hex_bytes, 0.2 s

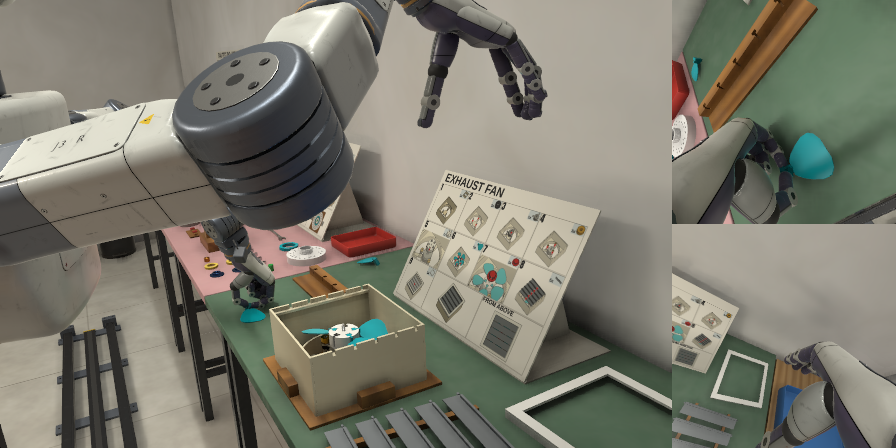R 154 86 677, 0 100 0, 98 0 17, 96, tips 15 -12 123, 21 106 124, 4 106 125, -13 107 122, -28 104 102. L -239 538 1174, -38 92 4, -85 -34 -41, 0, tips 18 -35 106, 19 -55 108, 6 -43 67, -10 -40 60, -21 -40 55. Base. Camera 1346, -2 29 96, 100 8 0

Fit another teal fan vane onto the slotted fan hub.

8008008008008008000008008008008008008008008008008008008008008008007FB8097E8800800800FFF8008008008008008008018007E88017FA7ED7FB7F37EF800800800
